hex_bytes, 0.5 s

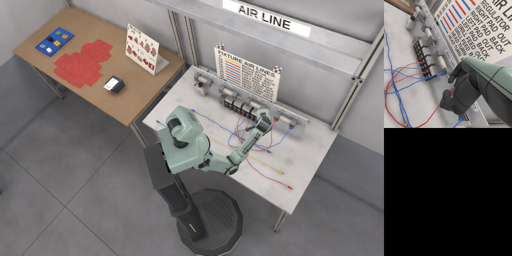R 210 1639 957, 19 98 9, 1 -10 99, 12, tips 22 34 129, 23 78 130, 8 53 90, -13 48 80. Base. Camera 1925, -13 86 50, 99 15 0

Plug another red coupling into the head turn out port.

7C56948668A3A04C02E59800800800800800800800800800800800800800800800
